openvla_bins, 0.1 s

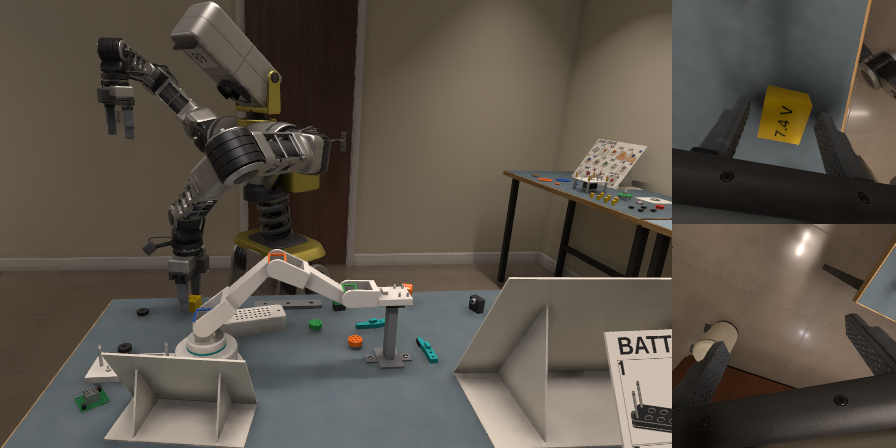R -587 -250 1223, -4 96 28, 71 23 -67, 110. L -346 180 1068, -4 96 29, 8 -29 95, 62. Base. Camera 513, 4 -96 -28

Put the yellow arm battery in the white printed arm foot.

128 128 128 128 128 128 255 128 128 128 128 128 128 52 128 128 128
